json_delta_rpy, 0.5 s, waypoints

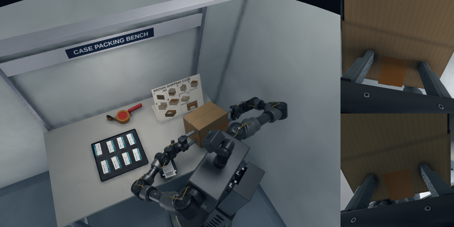R 207 -488 182, 40 92 -2, -31 12 -94, 80. L 309 -214 182, -29 -96 -2, 31 -12 94, 80. Base. Camera 3 527 1649, 32 -45 -83, -81 -59 2

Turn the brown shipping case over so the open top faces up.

{"right": {"position": {"x": 9.2, "y": 1.3, "z": -13.4}, "rotation": {"roll": -7.9, "pitch": -19.5, "yaw": 7.5}}, "left": {"position": {"x": -5.9, "y": -2.2, "z": -13.5}, "rotation": {"roll": -7.6, "pitch": -19.6, "yaw": 0.1}}}
